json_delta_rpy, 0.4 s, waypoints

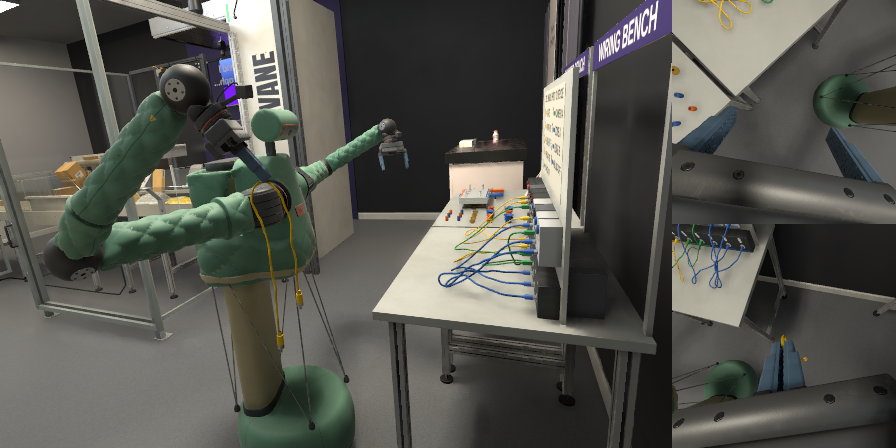R 270 -717 1301, 57 11 -82, 19 -98 0, 3. L 516 461 1166, 13 -40 -91, -95 -31 0, 110. Base. Camera 531 -1432 1374, -17 96 -24, 98 15 -10

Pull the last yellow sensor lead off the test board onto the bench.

{"right": {"position": {"x": 0.7, "y": 1.1, "z": 0.6}, "grip": 0.00}, "left": {"position": {"x": 0.7, "y": 1.3, "z": -0.9}}, "base": {"forward": 39.2, "left": 82.0, "turn_left": -8.0}}
